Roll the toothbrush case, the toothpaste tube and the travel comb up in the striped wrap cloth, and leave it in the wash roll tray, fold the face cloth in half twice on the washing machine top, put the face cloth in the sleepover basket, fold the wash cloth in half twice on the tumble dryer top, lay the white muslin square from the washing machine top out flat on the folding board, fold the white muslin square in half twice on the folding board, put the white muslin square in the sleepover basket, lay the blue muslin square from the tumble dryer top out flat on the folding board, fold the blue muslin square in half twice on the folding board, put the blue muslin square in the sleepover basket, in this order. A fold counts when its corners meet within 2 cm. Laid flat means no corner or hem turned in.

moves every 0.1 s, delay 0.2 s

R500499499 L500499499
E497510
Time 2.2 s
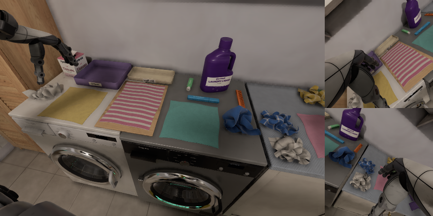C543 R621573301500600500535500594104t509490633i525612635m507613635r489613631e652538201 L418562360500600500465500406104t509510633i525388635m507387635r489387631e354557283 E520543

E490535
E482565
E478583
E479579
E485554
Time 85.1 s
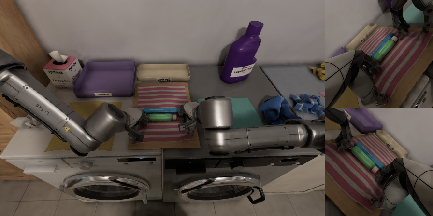C549 R523627337500600499477501597044t514521634i525581636m507581635r489581632e617588302 L477629332501600499470499405062t512488634i525410635m507410636r489410631e395532322 E500549

R501499500501506499500t499496500i500504500m500504500r500504500 L498500500500492501500
R501500501501506500500t499494500i500506500m500506500r500506500 L498500500500492501500
R501507501500504500500 L499503500500493500500
R501511501 L500506500500495500500
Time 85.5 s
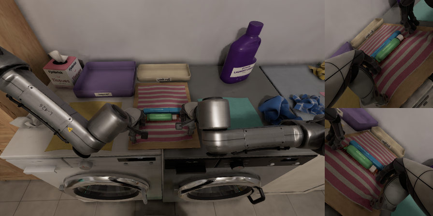C549 R524627337501600500486500599050t513518634i525584636m507585635r489585632e615590302 L476630332500600499481499402063t512489634i525410635m507409636r489409631e397533323 E500549

R500509500
R500503500 L500501499
hold
hold
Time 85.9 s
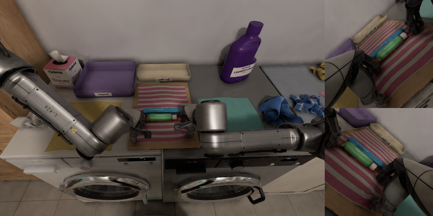C549 R524631338500600499488501599059t512514634i525589636m507589635r489589632e615592301 L476631333500600499487499401063t512489634i525410635m507410635r489409631e398535324 E500549

R500500499 L500501499
R500502499 L500502499
R500503499
R500503499 L499502499
R500504499 L499503499
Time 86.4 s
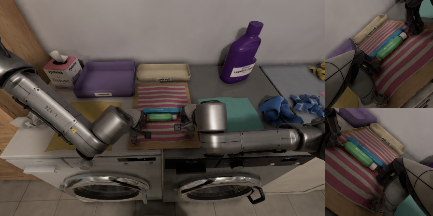C549 R525631338501600499488501599059t512514634i525589636m507589635r489589632e615593301 L476631333500600499487499401063t512489634i525410635m507410635r489409631e398536324 E500549

Lm499500500
hold
Rt500499500
Ri500501500 L499503499i500499500m500500501
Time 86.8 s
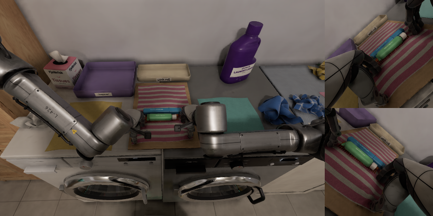C548 R524631339500600500488500599059t512513634i525588635m507589635r489589632e615593301 L476631333500600500487500401063t512489634i525410635m506409635r489409631e398536324 E500549

hold
hold
Rm500501501
Rt500499499
Li500500501
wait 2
Rt500500501 Lm500500501
R500503499499500500500
R500503499500500500500i500502500 L500504499499499500500
Rm500501501 L500504499500499500500
R500504499500500500500t500501500i500501500 L499503499i501499500
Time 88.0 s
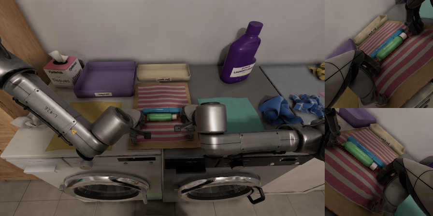C548 R524631339500600501488499599060t512512634i525589635m506589635r489589632e615593301 L476631333501600500487500401063t512489634i525410636m506410635r489409631e398536324 E500549

Ri500499500 Li501499499
R500503498m500502501
hold
Li499500500
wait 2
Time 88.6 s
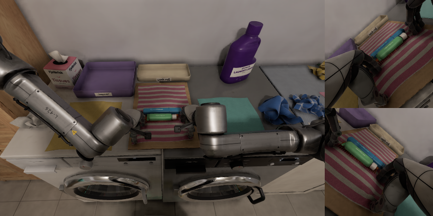C548 R524631338500600501488499599060t512513634i525589635m506589635r489589632e615594301 L476631333500600501488501401063t512489634i525409635m506410635r489409631e398537324 E500549

Rt500501500i500499500m500499500r500498500 Lt500498500i500501500m500501500r500503500
Rt500506500i500496500m500498500r500494500 L499503498t500493500i500504500m500502500r500506500
R500504498t501515498i499492499m500495499 Lt501485499i500508500m500505500
R500503497t502524497i499488499m500493499 L499503497t502476497i499513499m500508499r500504500
R500503497t502530494i499485498m500490499r500497500 Lt502471494i499516498m500511498r500504500
R500503497t501519496i500488498m500490499r500494500 L500503498t501481496m500510499r500506500
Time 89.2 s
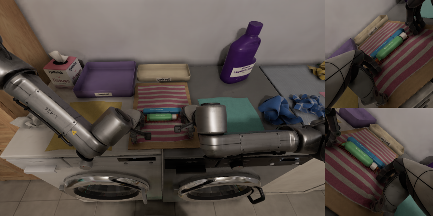C548 R524631338500600501488499599054t513516634i525585635m506587635r489584632e615594301 L476631333500600500488500401057t513485634i525413635m506410635r489414631e398537324 E500549

Rt499506499i500492499m500492500r500492500 L499502497t499495499m500508500r500509500
R500503496t498496502i500497500m500495500r500491500 L499502496t498505502i500503500r500509500
Rt498494502i500500501m500498501r500495500 L499503496t498507503i500500501r500505500
R501503497t497490502i500504501m500502501r500501500 L499503496t497510502i501496501m500498501r500499500
